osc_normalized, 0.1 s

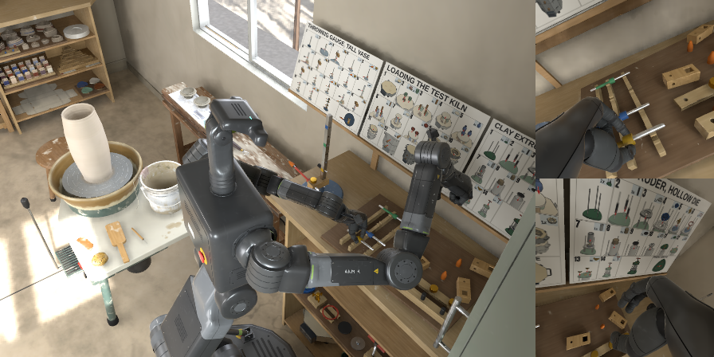R 605 -198 363, 6 18 -98, 85 -53 -5, 36, tips 15 21 124, 24 72 125, 6 72 125, -10 40 66, -21 39 59. L 461 -23 74, 7 -25 -96, -96 -28 0, 3, tips 15 -34 124, 15 -61 125, 7 -44 68, -10 -40 60, -21 -40 55. Base. Camera -293 -838 1315, 33 67 -67, 90 -44 0

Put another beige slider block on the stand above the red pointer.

[0.000, 0.000, 0.000, 0.000, 0.000, 0.000, 0.26, 0.000, 0.000, 0.000, 0.000, 0.000, 0.000, 0.000, 0.000, 0.000, 0.000, 0.000, 0.000, 0.000, 0.000, 0.000, 0.002, 0.001, 0.007, 0.000, 0.000, 0.000, 1.00, 0.000, 0.000, 0.000, 0.000, 0.000, 0.000, 0.000, 0.000, -0.009, 0.000, -0.003, -0.008, -0.001, -0.004, -0.007, 0.000, 0.000, 0.000]
